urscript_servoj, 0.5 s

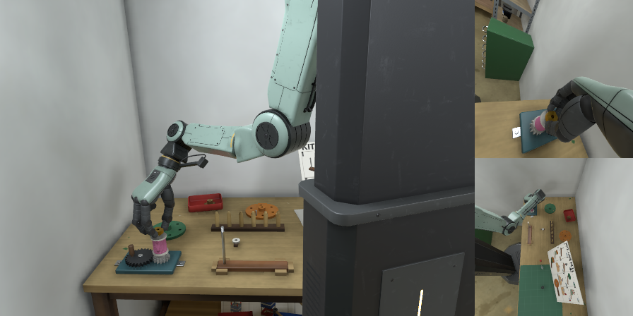R joints -32 10 77 37 -87 -89, 380 335 874, 0 -1 -100, -49 87 -1, 19, tips 20 38 148, 31 76 150, 8 75 149, -13 51 67. Torso joints 835. Base. Camera -501 328 1321, 93 -24 -29, -26 -96 -5
servoj([-0.5655, 0.1762, 1.3524, 0.6410, -1.5102, -1.5486])
rq_move(214)
set_thumb([0.020, 0.038, 0.148])
set_index([0.031, 0.076, 0.150])
set_middle([0.008, 0.075, 0.149])
set_ring([-0.013, 0.051, 0.067])
set_torso([0.835])
set_base([0.000, 0.000, 0.0000])

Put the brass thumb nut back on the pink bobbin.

servoj([-0.6262, -0.0431, 1.6133, 0.4665, -1.1082, -0.8480])
rq_move(246)
set_thumb([0.022, 0.061, 0.139])
set_index([0.029, 0.063, 0.145])
set_middle([0.007, 0.063, 0.144])
set_base([0.000, 0.000, -0.0003])
